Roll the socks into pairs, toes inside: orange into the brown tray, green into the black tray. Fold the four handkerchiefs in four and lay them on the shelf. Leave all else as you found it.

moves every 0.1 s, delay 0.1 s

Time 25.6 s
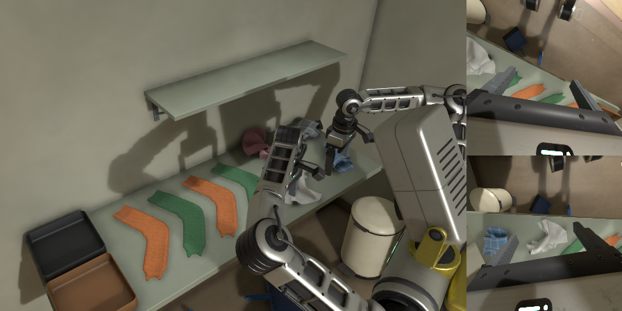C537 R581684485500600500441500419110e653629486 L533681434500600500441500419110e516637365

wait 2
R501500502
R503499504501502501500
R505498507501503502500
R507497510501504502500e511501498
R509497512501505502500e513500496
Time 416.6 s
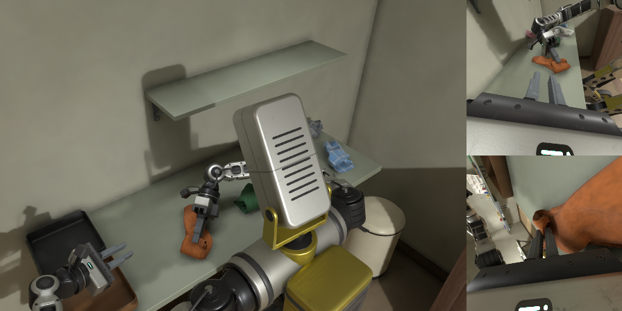C537 R473722437478556420515583554007e554697500 L434695409557528577566541436017e440676305

R502501504502494500500
R502501505502493500500
R502501505502494500506
R501499503501496499500
R500498500500499499507
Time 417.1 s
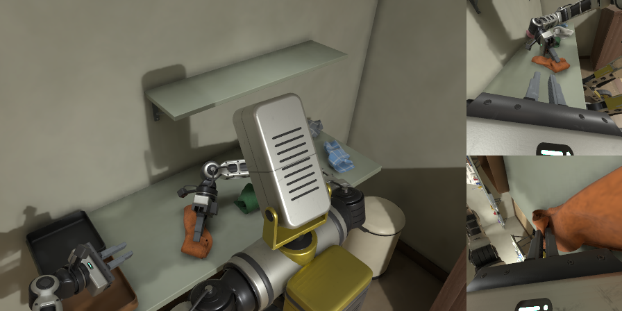C537 R474723439486558420510581558013e551696499 L434695409557528577566541436017e440676305

R500498498500500500500
R500498498500500500506
R499497498
R499498498
R500499499
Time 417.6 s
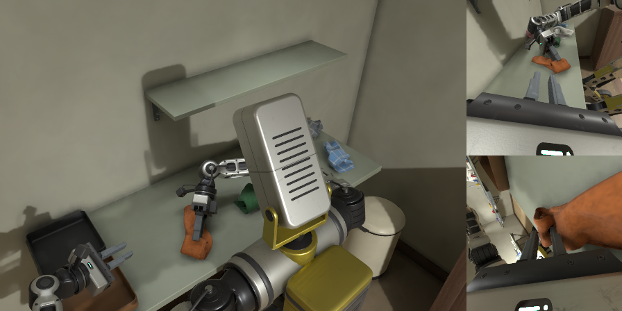C537 R473722438487558420510581558024e551696499 L434695409557528577566541436017e440676305

R500499500501500500500
R501497503502500500500
R501495506503500500503
R501494507503500500500
R501493507503500499500
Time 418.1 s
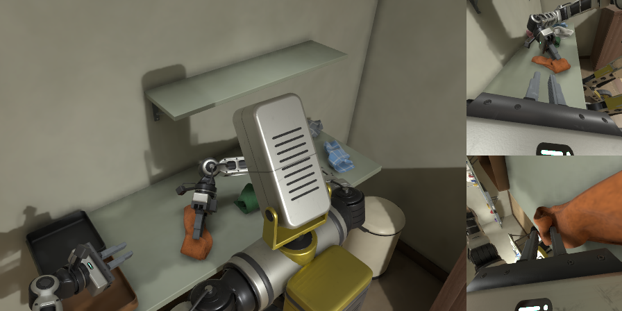C537 R474719440486562422510579561027e551693500 L434695409557528577566541436017e440676305

R502493507503500499500
R501493507503500499500
R501494506503500499500
R501494506503500500503
R501496504502500500500
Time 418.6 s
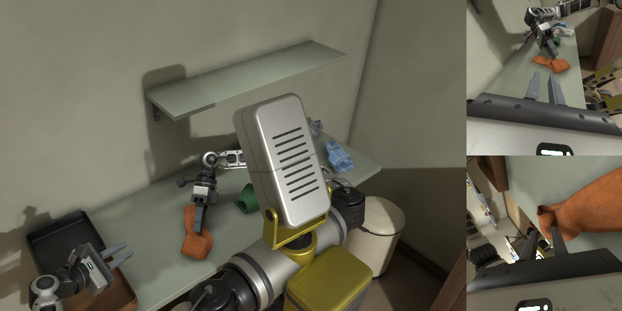C537 R474716444487566426511575565030e551689501 L434695409557528577566541436017e440676305

hold
hold
hold
hold
R499499499503501499500
R499497497507501499503
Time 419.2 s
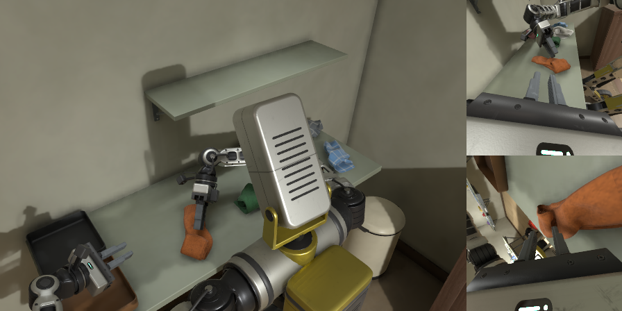C537 R474715444487569429513572568033e551688501 L434695409557528577566540436017e440676305

R499495495510502498500
R498495494513503497500
R497496494514503497500
R498498494514503497504
R498499494514503497500
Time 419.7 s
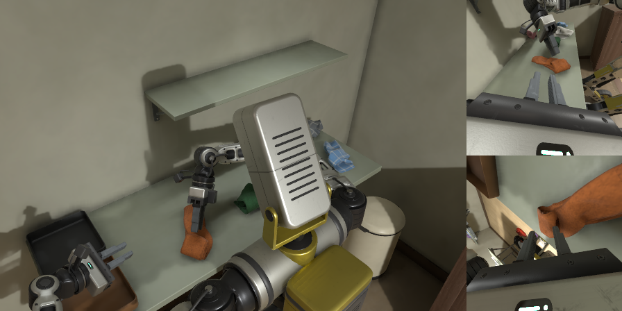C537 R473713441488585449520552583037e546677499 L434695409557528577566541436017e440676305

R498500492514502496500
R498501492514502496500
R499502491514502496503
R499502491514502496500
R498501491514502496500
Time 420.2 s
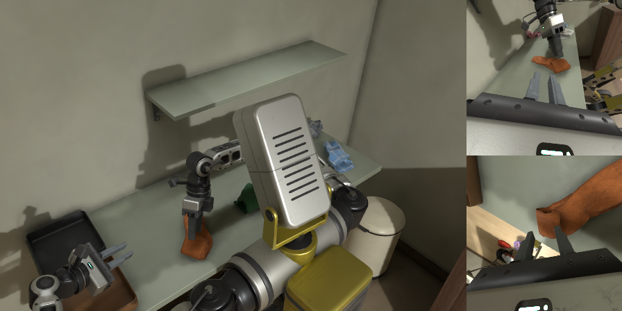C537 R473714436492596472526529592040e536666493 L434695409557528577566541436017e440676305

R499501491514502496500
R499502491514502496504
R499502492514502495500
R498502494513502496500
R498505495512501496500
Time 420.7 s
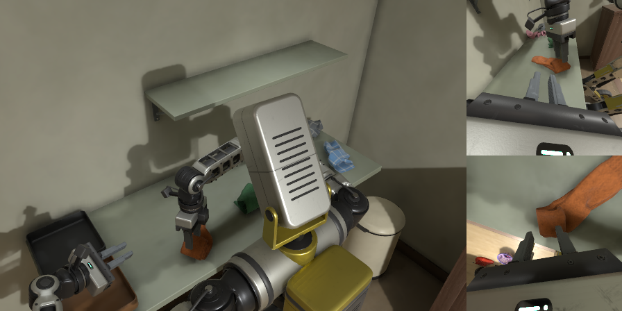C537 R472715432499600498530502595044e525657482 L434695409557528577566541436017e440676305

R499509495512501496500
R499511496512501496500
R499512498511501496500
R500512499507500497500
R501512500504500499500
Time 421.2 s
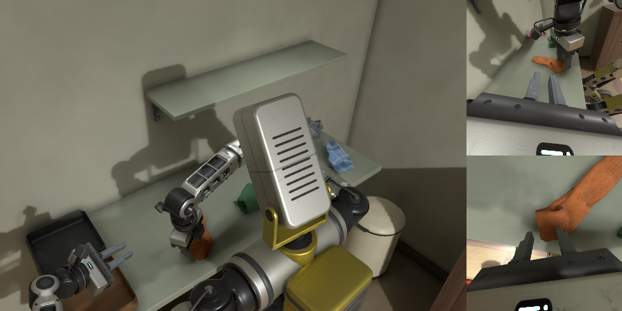C537 R471721430507598519531480593044e517655471 L434695409557528577566541436017e440676305

R501512500502500500500
R500513500501500500500
R499510500501500499500
R500507500
R500504500
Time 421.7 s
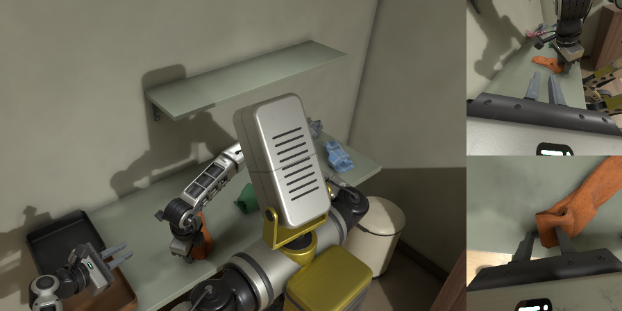C537 R471727430508597521531477592045e515658470 L434695409557528577566541436017e440676305

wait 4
R500501500
hold
hold
hold
R500501500
R500501500500500500494
R501501501
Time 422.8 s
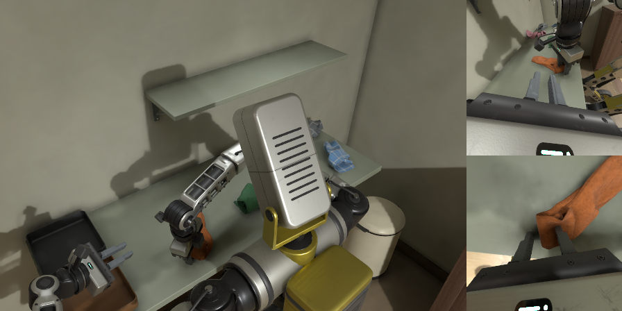C537 R471727430508597521531477592040e515658470 L434695409557528577566541436017e440676305

R501501501500500500493
R501501502
R501501502500500500494
R501501503
R501501502500500500494
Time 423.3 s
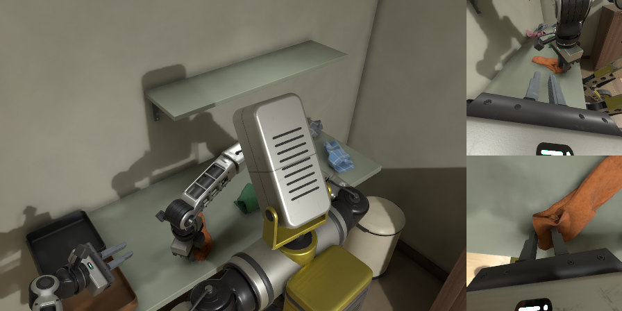C537 R472727431508597522531477592028e516658471 L434695409557528577566541436017e440676305

R501501503
R501502503500500500494
R501502503
R501502502499500500494
R501502503
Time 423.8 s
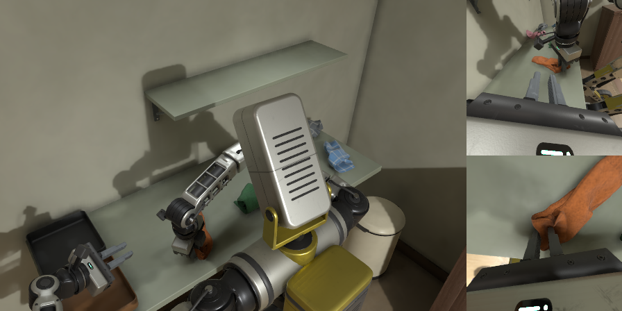C537 R472727433508597522531477592012e517658472 L434695409557528577566541436017e440676305

R501502503500500500496
R501502503
R501502503
R501502504
hold
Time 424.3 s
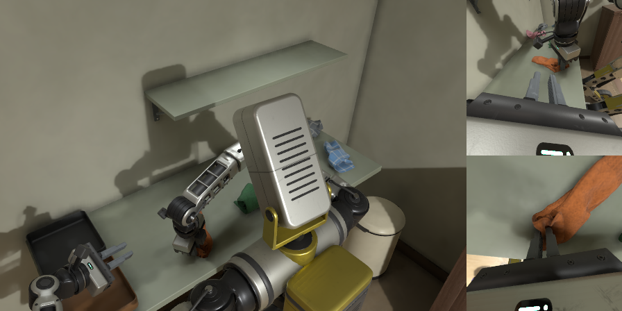C537 R473727434507597521531477592009e517658473 L434695409557528577566541436017e440676305

hold
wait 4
R500498500498499501500
R501494499496499501500
R501491498493499502500
R500488496491498503500
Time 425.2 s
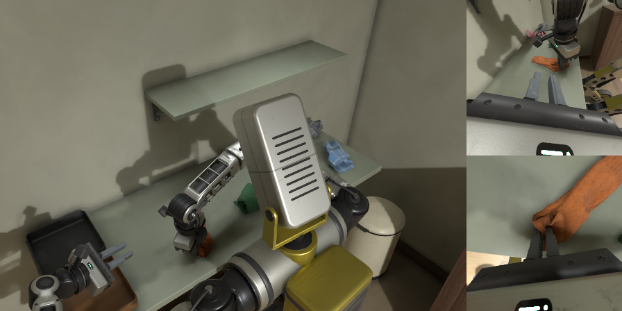C537 R473725434506598517531482593009e520657476 L434695409557528577566541436017e440676305

R500488496490497503500
R499489496489497503500
R499490497488497504500
R500491497487497504500
R500491498486497503500
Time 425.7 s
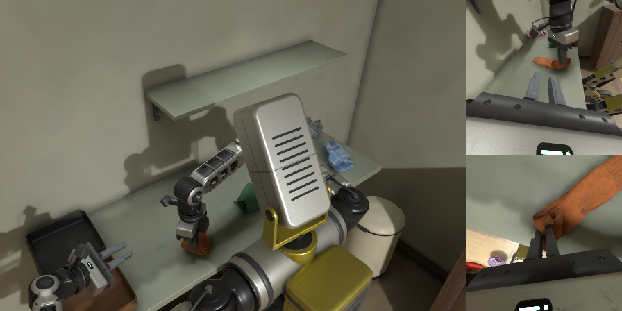C537 R473719432499600496526504597008e526660484 L434695409557528577566541436017e440676305

R500492498486497503500
R501495498487496504500
R501497498487496504500
R501497500486496502500
R501498502487496502500
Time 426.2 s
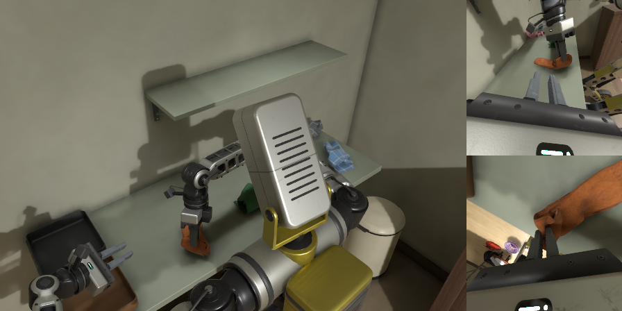C537 R473716431494595470518530594008e534668492 L434695409557528577566541436017e440676305

R500498503487495502500
R500498505487495502500
R500499507487495502500
R500499507487495502500
R500498507487495501500
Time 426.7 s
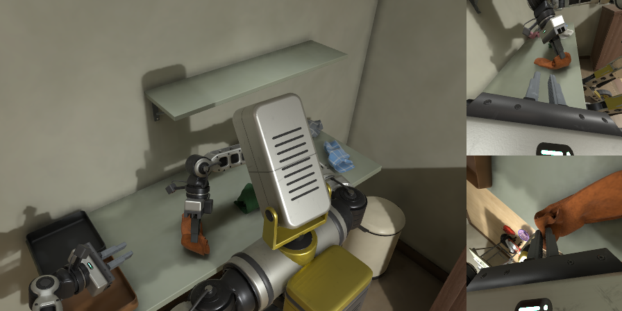C537 R473715434496583445507556583008e540679496 L434695409557528577566541436017e440676305

R500497506487495501500
R500499506487495501500
R500500506486495500500
R500501506486495500500
R499501506487495500500
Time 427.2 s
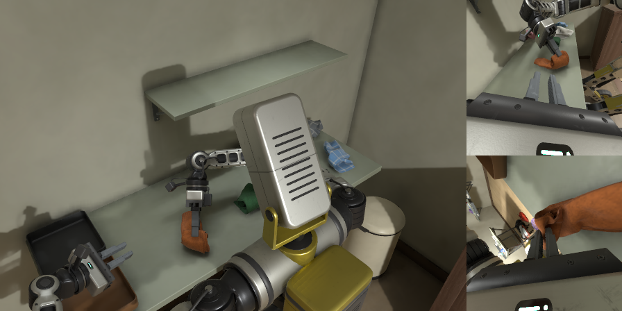C537 R473714437501568426500574568008e542688497 L434695409557528577566541436017e440676305

R500502507488495500500
R500503507488495500500
R499504507489494499500
R499504508491494499500
R499506509495495500500
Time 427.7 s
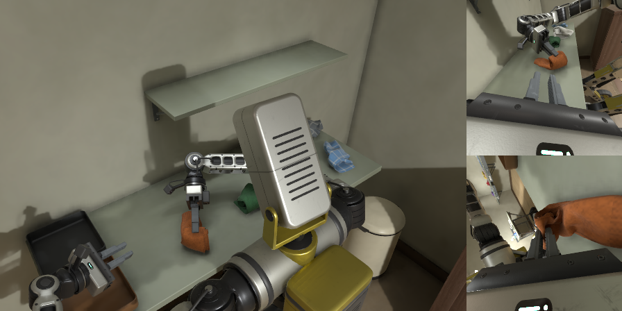C537 R473715441510550414495587549008e539695493 L434695409557528577566541436017e440676305

R499508510498496500500
R499507509500496500500
R499505506
R499503503501499500500
hold
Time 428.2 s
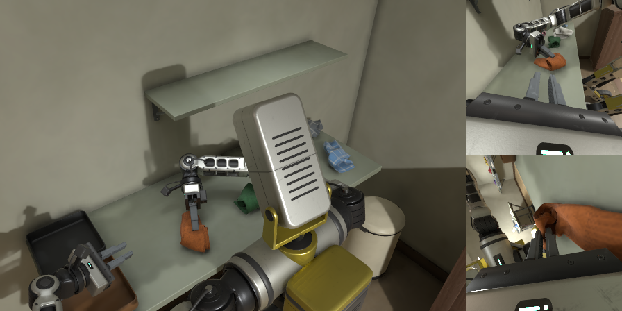C537 R472719445515547413492588546008e536696491 L434695409557528577566541436017e440676305

hold
hold
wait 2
R499502501501499500500
R498504502502499501500
R498505503504499501500
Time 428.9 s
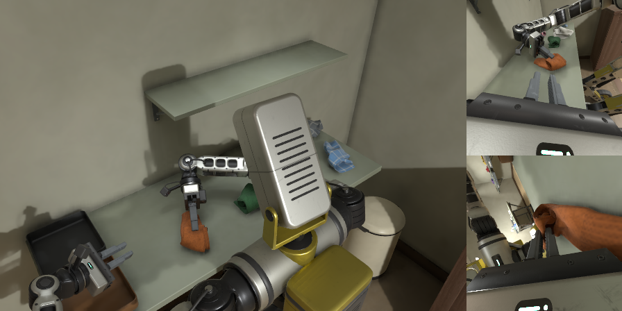C537 R472720446516549415491587548008e535696491 L434695409557528577566541436017e440676305

R498506504505499501500
R497506504504499501500
R498505502503500500507
R499501500502500500500
R500498499501500500509
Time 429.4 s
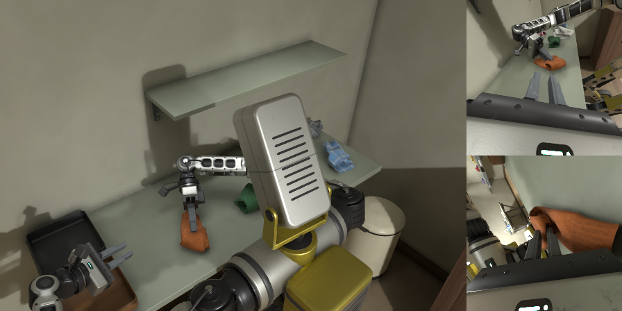C537 R471722447517555418489584553022e534694491 L434695409557528577566541436017e440676305

R500497498500500500500
R501497498500500500506
R501497498
R500497498
R500498499
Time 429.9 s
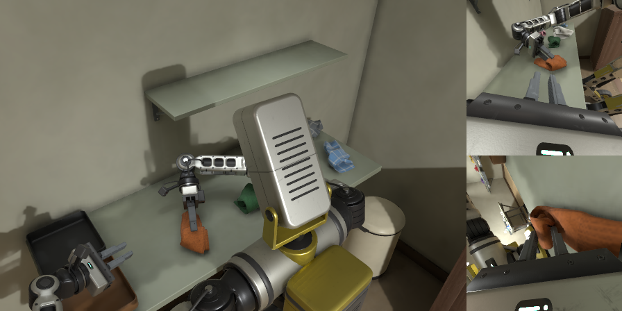C537 R471720446517555418489584554028e534694491 L434695409557528577566541436017e440676305

R500499500
R499497503501500501500
R499495506503500501503
R499494507505500501500
R499494507505500500500
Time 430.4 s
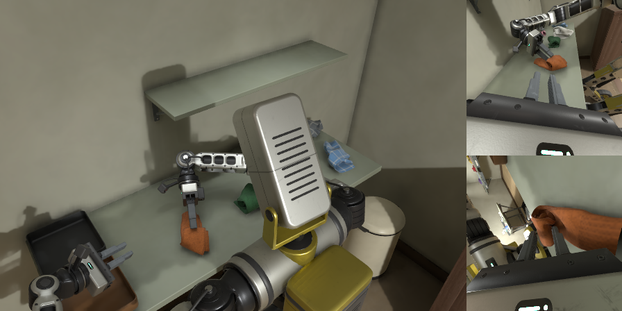C537 R471718448516558420488581557031e534691491 L434695409557528577566541436017e440676305

R499494507504500500500
R499494507504500501503
R499494507505500501500
R499494506504500501500
R499497503502500500500
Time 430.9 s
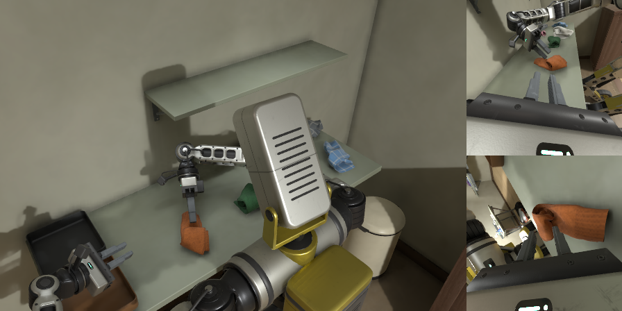C537 R470715452515565425487576564034e534687492 L434695409557528577566541436017e440676305

R499499501501500500500
R500500500
hold
R500500500
R499498498503501501500
R499497496507502501503
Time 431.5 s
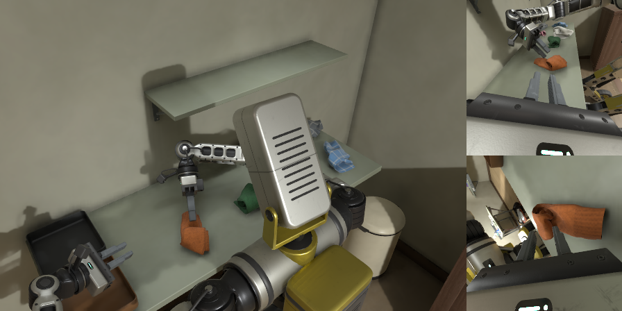C537 R470715452515566426487575565034e534686492 L434695409557528577566540436017e440676305

R500495495511503501500
R499494493513503502500
R499494492514504502500
R499496492515504502500
R500498492515504502500
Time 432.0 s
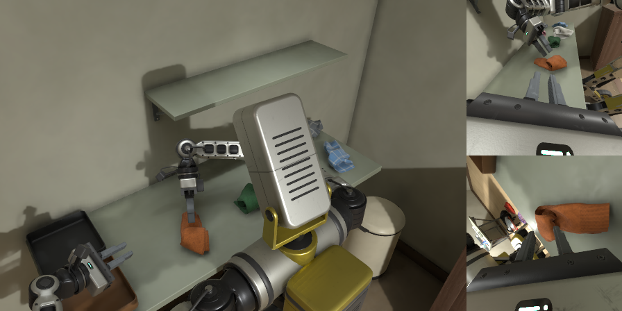C537 R469712448507584445490555583037e535678494 L434695409557528577566541436017e440676305

R501500492515504501504
R501501491514504501500
R501502490514504501500
R502501490515504500500
R502501490515504500504
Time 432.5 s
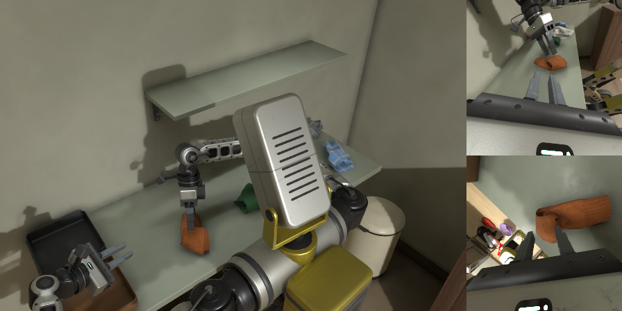C537 R470712444502595468495532595041e533669491 L434695409557528577566541436017e440676305

R502501491515504500500
R502501492515504500500
R501501492514504500500
R500502493514504500500
R500506493515503500500
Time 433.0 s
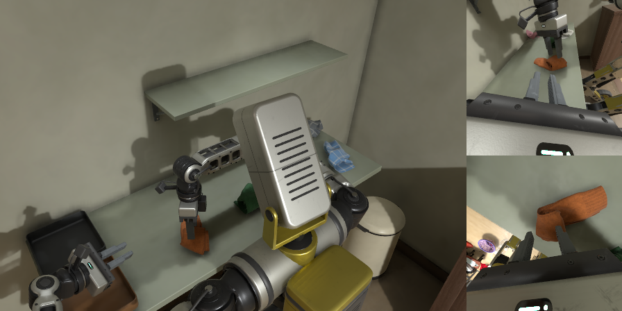C537 R471713439500600499504501600045e527660485 L434695409557528577566541436017e440676305

R500510494515503499503
R499512496514503499500
R499513498513502499500
R500514498508501499500
R500513499503500500500
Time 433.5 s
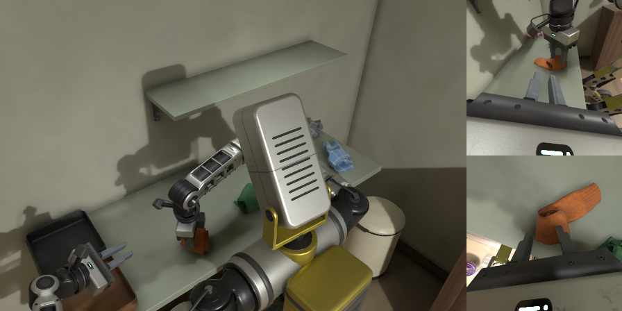C537 R471720436502597523508477597048e519657475 L434695409557528577566541436017e440676305

R500514500501500500500
R500514500502500500500
R500512499
R501509499
R500504500500500500500
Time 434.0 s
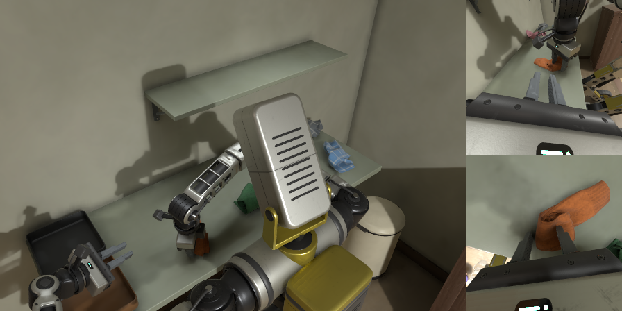C537 R471726436502597526508474596048e518659474 L434695409557528577566541436017e440676305

hold
R500501500
hold
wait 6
R500501500500500500494
R500501501
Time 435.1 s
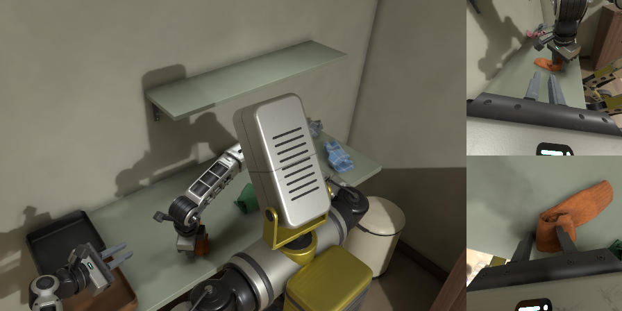C537 R471726436502597526508474596042e517660474 L434695409557528577566541436017e440676305

R500501502500500500494
R501501502
R501501502499500500493
R500501503
R500502503499500499494
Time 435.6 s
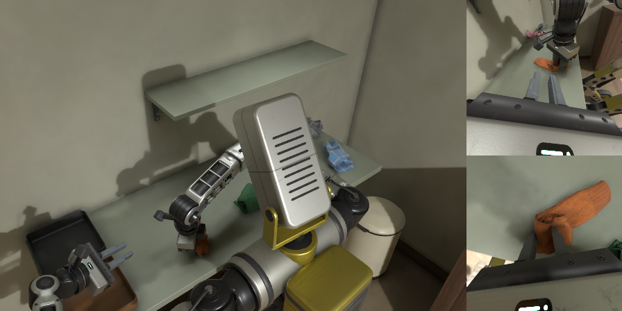C537 R471726438502597526508474596024e518659475 L434695409557528577566541436017e440676305

R500502503
R501502503500500500494
R501501503
R500502503500500500493
R500502504
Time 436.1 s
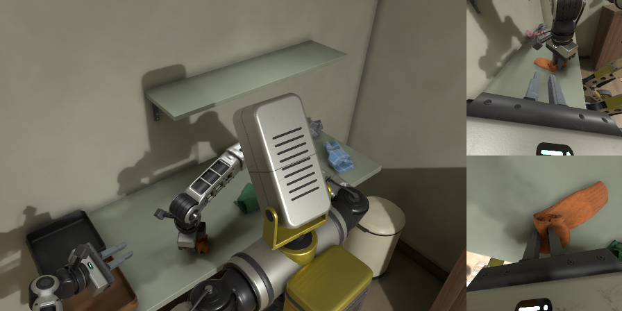C537 R471726439502596526508474596013e519659476 L434695409557528577566541436017e440676305

R501502504499500500495
R501502504
R500502504
R500502504
R501502504
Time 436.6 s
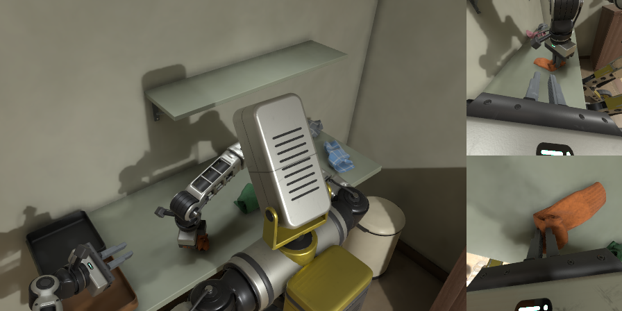C537 R471726440502597525508475596008e520659477 L434695409557528577566541436017e440676305

hold
hold
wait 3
R501499499499500500500
R501495497496499500500
R501492494493499500500
